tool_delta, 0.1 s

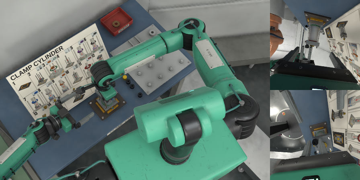R -75 1287 567, 0 100 0, -58 0 82, 27. L -167 1299 537, 72 21 66, -67 0 74, 110. Base. Camera 1436, 4 91 42, 100 -4 0

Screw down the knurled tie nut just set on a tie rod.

R500500500500500512500 L500500500 B500500500
